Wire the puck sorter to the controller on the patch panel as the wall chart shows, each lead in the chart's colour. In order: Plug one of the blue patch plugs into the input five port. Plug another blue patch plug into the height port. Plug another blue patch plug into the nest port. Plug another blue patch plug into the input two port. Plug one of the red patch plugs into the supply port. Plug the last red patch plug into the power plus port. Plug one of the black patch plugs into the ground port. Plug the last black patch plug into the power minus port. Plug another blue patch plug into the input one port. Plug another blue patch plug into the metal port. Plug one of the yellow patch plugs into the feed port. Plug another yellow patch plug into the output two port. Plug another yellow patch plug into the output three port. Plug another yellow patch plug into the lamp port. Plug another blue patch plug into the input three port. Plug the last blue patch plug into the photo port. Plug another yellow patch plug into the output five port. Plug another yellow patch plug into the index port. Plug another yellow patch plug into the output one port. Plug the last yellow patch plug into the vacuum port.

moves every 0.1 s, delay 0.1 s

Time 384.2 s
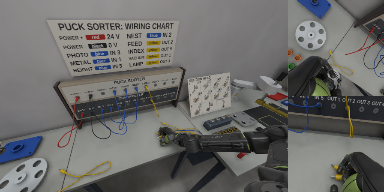C536 R525652342447584502493493600015t518526606i518569607m507544575r490540566l479540560e614576294 L404571285585549522553418478014t517474606i517432608m507456574r490460566l479461559e369555197 E483536

R509505490493500500500
R508505492
Rt500504500i499496501
Ri500500501
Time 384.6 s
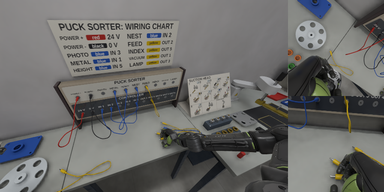C536 R527652339447585498493498600015t518526606i517568607m507544574r490540566l479540560e616574292 L404571285585549522553418477014t517474606i517432608m507456574r490460566l479461559e369555198 E483536

R501503499498500500500t500504500
hold
Rt500502500i500501499
R501503498499500500500
